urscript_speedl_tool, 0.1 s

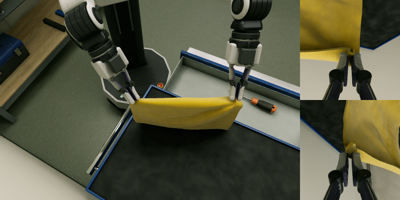R -78 543 310, 42 79 -45, 72 2 70, 5. L 199 544 310, -5 79 -62, 100 0 -9, 4. Camera 1766, -5 88 48, 100 5 0

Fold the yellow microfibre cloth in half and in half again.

speedl(in_tool([0.000, 0.000, 0.000, 0.00, 0.00, 0.00]), a=5) # right
rq_move(237) # right
speedl(in_tool([0.000, 0.000, 0.000, 0.00, 0.00, 0.00]), a=5) # left
rq_move(255) # left
